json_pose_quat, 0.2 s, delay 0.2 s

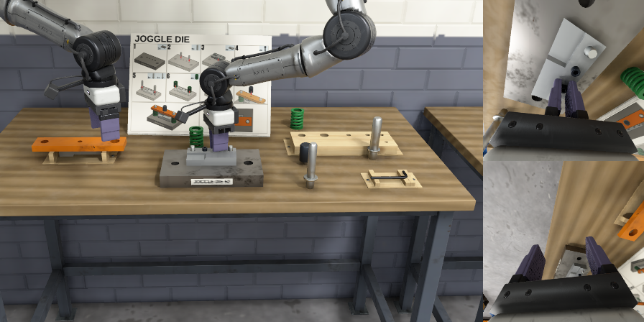R 55 -224 174, -1 -1 -100, -98 -18 1, 70. L -7 56 70, 0 1 -100, -100 -1 0, 11. Base. Camera 1181 -300 636, -85 30 -44, 32 95 2
{"right": {"position": [0.055, -0.224, 0.174], "rotation": [0.004, 0.767, -0.642, 0.000], "gripper": 0.070}, "left": {"position": [-0.007, 0.056, 0.070], "rotation": [0.002, -0.712, 0.702, 0.002], "gripper": 0.011}, "base": [0.000, 0.000, 0.000]}

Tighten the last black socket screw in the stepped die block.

{"left": {"position": [-0.005, 0.055, 0.072], "rotation": [0.002, -0.485, 0.874, 0.001], "gripper": 0.026}}
